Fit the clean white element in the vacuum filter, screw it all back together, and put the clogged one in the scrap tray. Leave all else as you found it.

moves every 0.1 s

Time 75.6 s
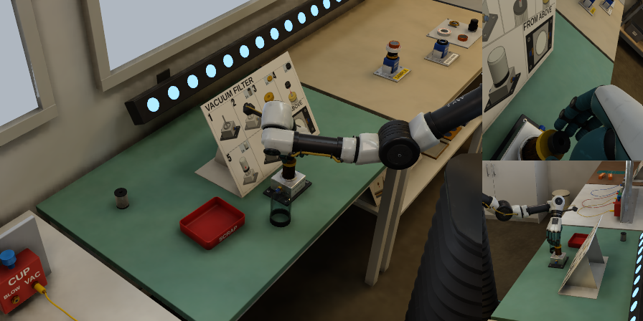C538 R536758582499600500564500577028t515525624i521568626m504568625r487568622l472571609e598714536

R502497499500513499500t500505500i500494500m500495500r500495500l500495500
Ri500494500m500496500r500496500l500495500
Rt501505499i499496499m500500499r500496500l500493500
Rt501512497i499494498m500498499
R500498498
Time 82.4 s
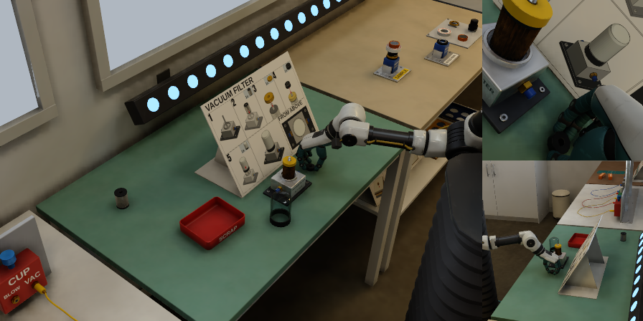C538 R556787605500600500406500535020t515530624i521565625m504564625r487558622l472561609e652735565

Rt500498500i500502500m500502500r500502500l500502500
Rt500497500i500504500m500504500r500504500l500504500
hold
hold
Rm500501500r500508500l500506500
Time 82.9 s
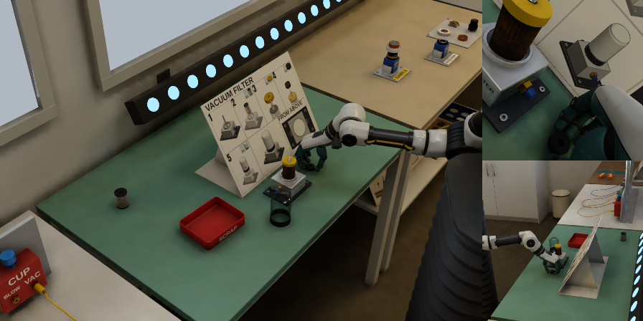C538 R556787605500600500406500535027t515526624i521569626m504568625r487562622l472565609e652735565

Rt500499500i500499500r500507500l500506500
R500492499t500488500i500510500m500511500r500513500l500514500
R500481499t500487500i500511500m500513500r500514500l501511500
R499468497l501509500
R497458494l500506500
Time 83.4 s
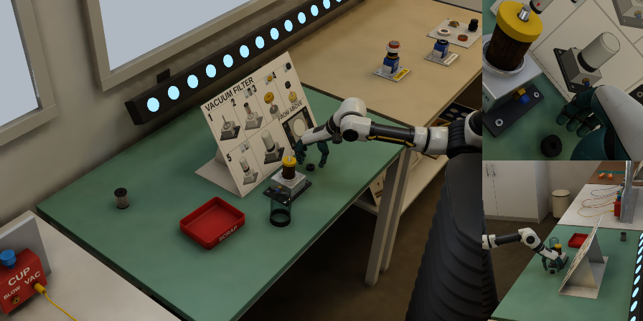C538 R556780605500600500406500535049t515515624i521579626m504579625r487579622l473579609e653734567

R491453488
R484453481l500502500
R476455471
R469458462
R467466459
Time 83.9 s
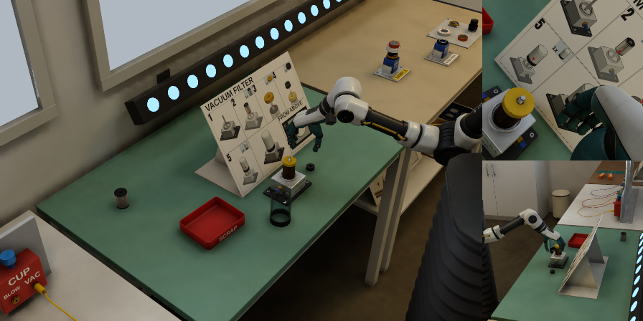C538 R546757593500600500407500536052t515513624i521580626m504581625r487581622l473583609e640734560

R470476463
R479494473
R490514486
R499525496
R502521500
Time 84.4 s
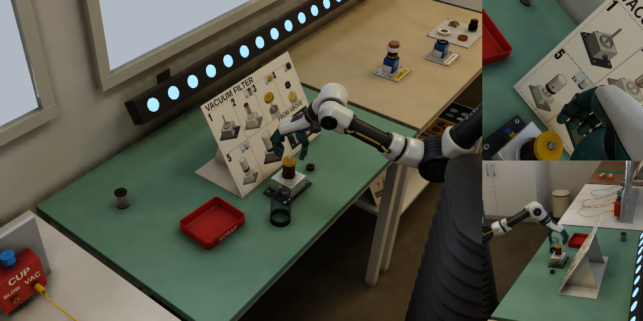C538 R537758582500600500406501535052t515513624i521580626m504581625r487581622l473583609e630735548

R501512499
R500505498
hold
hold
hold
